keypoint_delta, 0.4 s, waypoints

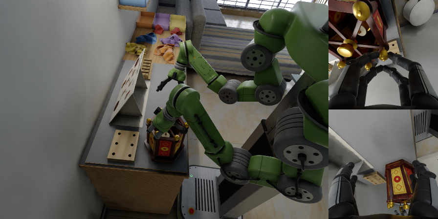R 92 672 734, -22 90 -36, 86 0 -51, 126, tips 18 -74 147, 18 74 146, -18 74 147, -18 -74 146. L 9 604 432, -33 93 18, -47 0 -88, 15, tips 18 16 146, 18 -15 146, -18 -5 146, -18 5 145. Base. Camera 1645, 6 74 67, 100 -8 0

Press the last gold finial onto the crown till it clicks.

R500500500t500499499i500500500m500501500r500500500 L500501500507501514493501488t500484493i500523490m500522487r500479488 B500500500
